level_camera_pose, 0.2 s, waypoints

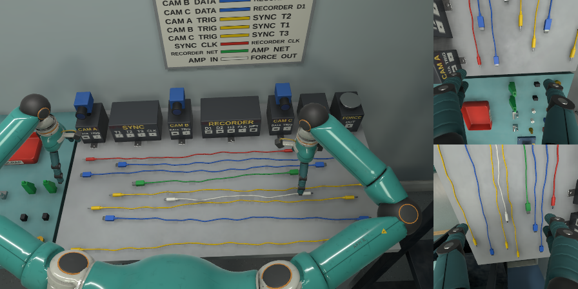R 214 971 602, 0 100 0, 8 0 100, 126, tips 0 -75 146, 12 74 147, -12 74 147. L -488 971 652, 0 100 0, -7 0 -100, 126, tips 0 75 145, 12 -74 147, -12 -74 147. Base. Camera 1913, -2 81 58, 100 3 0
R554743400500600500508500600126t500500500i500500500m500500500 L378743413500600500493500400126t500500500i500500500m500500500 B500500500

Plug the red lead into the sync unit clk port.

R553743400500600500508500600126 B527476533
